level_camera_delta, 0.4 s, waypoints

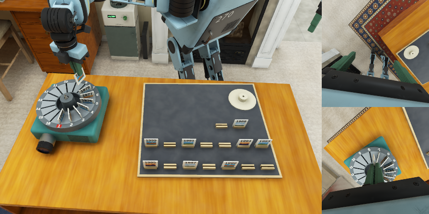R -297 616 627, 1 100 0, 92 -1 -40, 2. L 605 534 802, 0 100 0, -83 0 -56, 110. Base. Camera 818, 0 80 60, 100 0 0

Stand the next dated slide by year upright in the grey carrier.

R480538508500507501498 L500500500 B500500500
